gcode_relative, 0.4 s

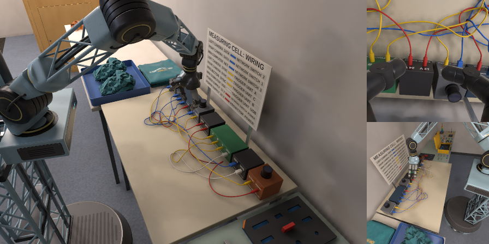R 684 168 208, -2 4 -100, -27 96 5, 48, tips 0 -43 169, 30 125 157, 0 29 160, -30 125 157. Base. Camera 413 -843 909, 19 76 -62, 97 -23 1

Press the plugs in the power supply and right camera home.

G91 G1 X30.9 Y14.0 Z-88.8 A-0.2 B1.2 C0.5 S33.4
M100 (thumb) 0.0 6.8 -2.5
M100 (middle) 0.0 -1.6 0.2
